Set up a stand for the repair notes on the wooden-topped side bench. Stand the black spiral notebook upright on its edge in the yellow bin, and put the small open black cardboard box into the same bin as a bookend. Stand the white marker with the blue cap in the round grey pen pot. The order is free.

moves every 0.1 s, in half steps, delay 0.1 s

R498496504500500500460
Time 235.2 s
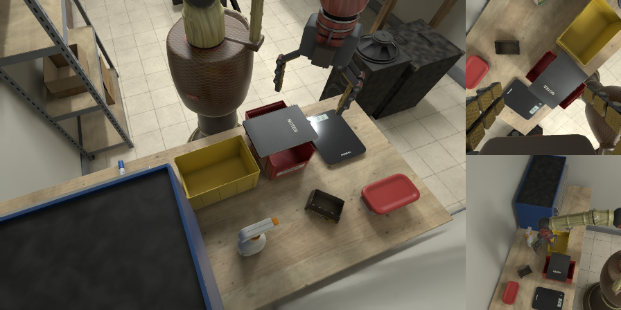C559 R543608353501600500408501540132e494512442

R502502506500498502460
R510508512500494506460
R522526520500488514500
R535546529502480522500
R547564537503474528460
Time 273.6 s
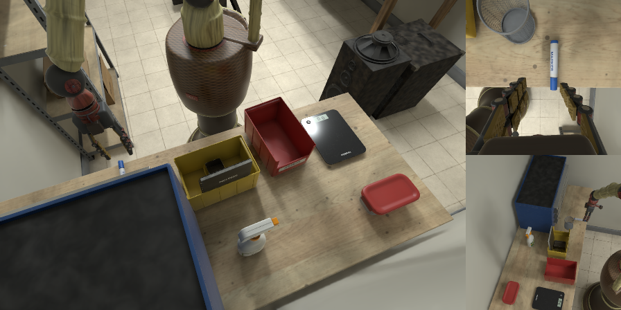C559 R400678358508599488409502459060e433531426

R490504504
hold
R502498502
hold
hold
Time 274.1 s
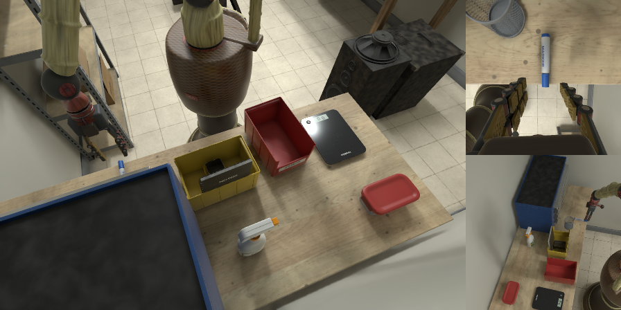C559 R397679358507599488409501459060e432531426

hold
hold
R502496500
hold
hold
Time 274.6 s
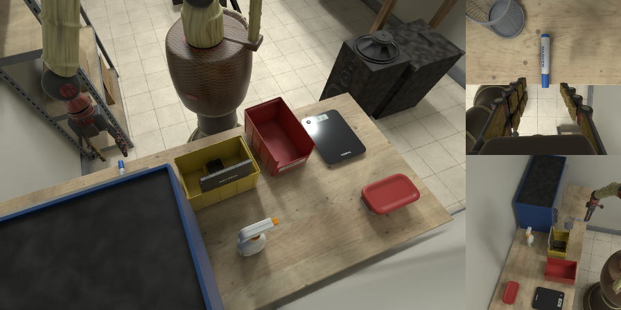C559 R397679358507599488409501459060e432531425

hold
R500506502500500500477
R500516502500502500500
R498530500500504500500
R496542498500504500500
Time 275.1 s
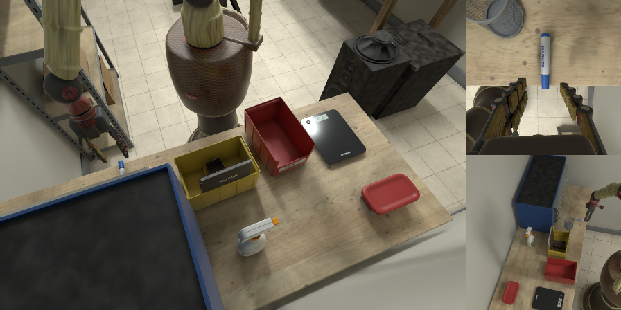C559 R397683357507599488408501460060e431534423

R496548500500504500500
R498548502498504502500
R498538502498504502500
R500528502
R500514502
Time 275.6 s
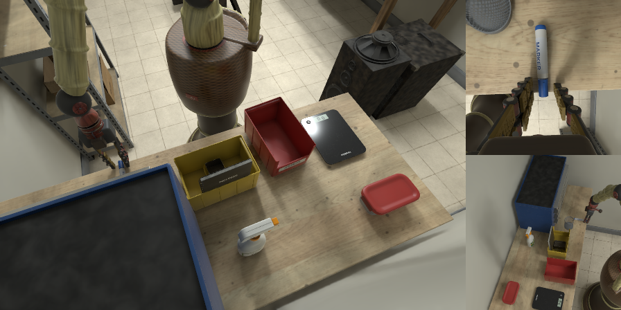C559 R396695357506599488407501463037e427541418

R502506504
R500500502
hold
hold
R500500502500500500475
hold
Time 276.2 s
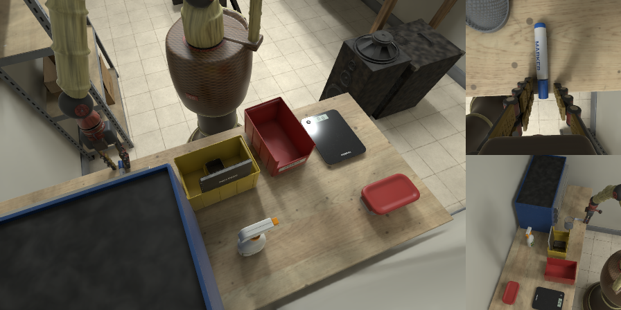C559 R396696357506599488407501463037e427542418

hold
hold
hold
hold
hold
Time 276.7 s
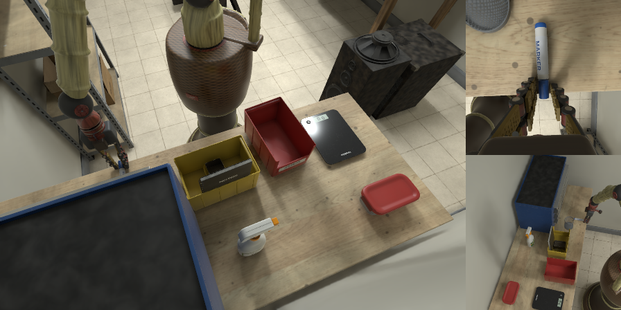C559 R396697357506599488407501463018e427542418

hold
hold
hold
R500494502498500500492
R500484502
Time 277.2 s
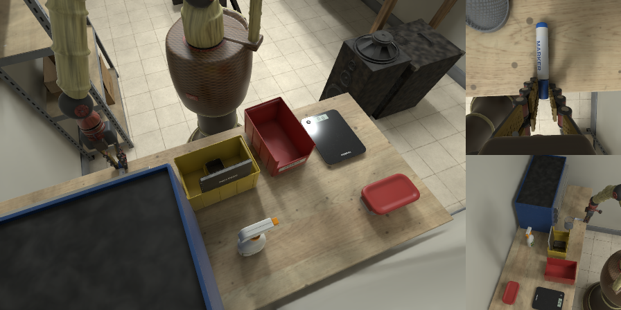C559 R396697357506599488407501463017e427542418

R500468502
R502446502
R502430502
R502438502
R502460500502500500500
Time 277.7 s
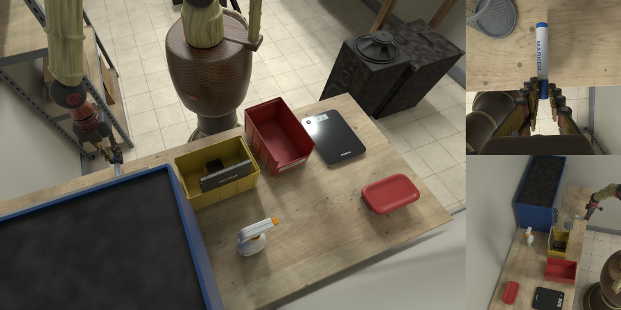C559 R396683357506599487407500463017e431534424

R502482500
hold
hold
hold
hold
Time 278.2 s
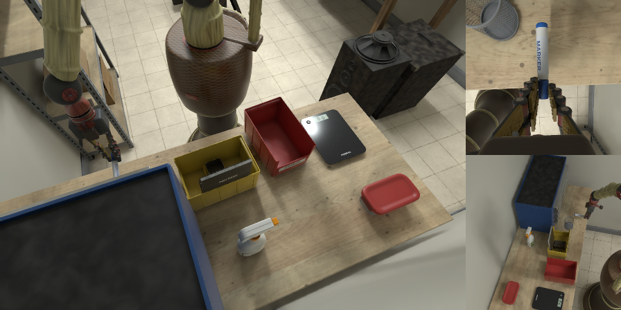C559 R397682357506599488407501463017e431533424

hold
R500496504
hold
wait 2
R504492500500504496500
R510484496502510492500
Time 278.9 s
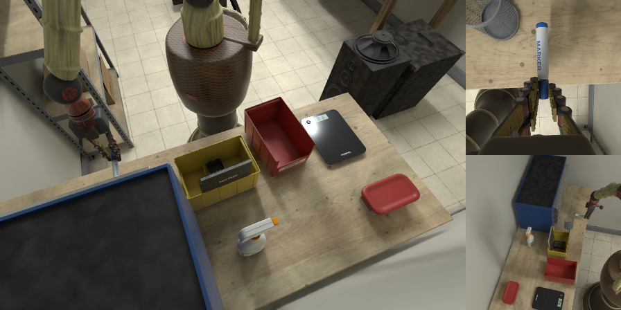C559 R397681357507599488407502464017e431533424

R516472490506520486500
R522464486510528478500
R526458480512534472500
R526456480515538470500
R526456480517540470500
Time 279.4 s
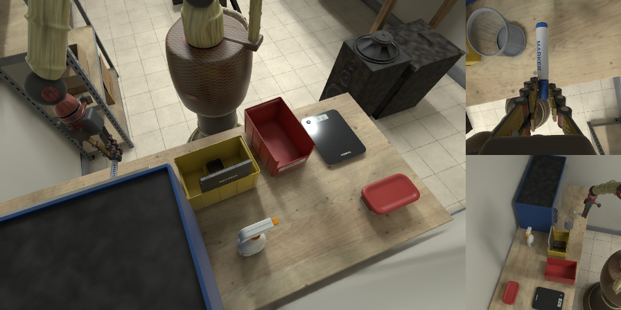C559 R403672353523597494403523492017e430533423

R528456483519540470500
R528454481521540470500
R526456480523540470500
R526456480525538470500
R528456481525536470500
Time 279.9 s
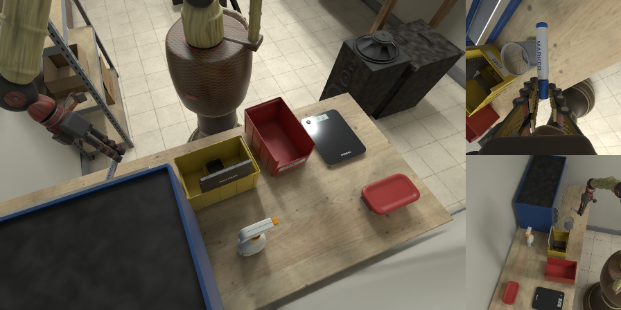C559 R411661347547588499417544533017e426537418

R528458479526536472500
R526458478530536473500
R526462480532534473500
R526464480532532473500
R526468482534532473500
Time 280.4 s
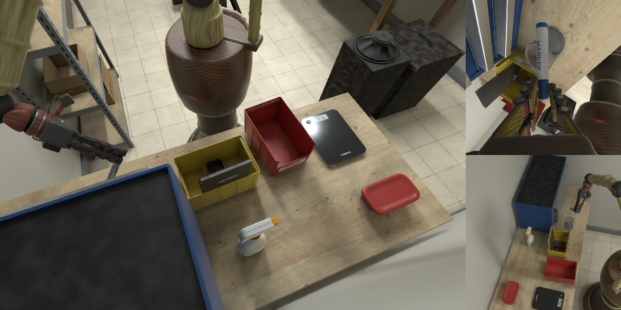C559 R419650341567574504445546569017e422543412

R524470484536530475500
R522476486536528475500
R522480486538526475500
R524486486540526475500
R524488486540524477500
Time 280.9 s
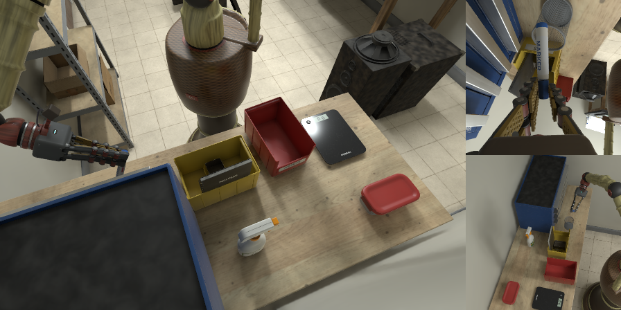C559 R425644336583555508474525593017e418554406

R522492488538520479500
R520498490534516481500
R516502494524512484500
R510502496514506490500
R506500500508502496500
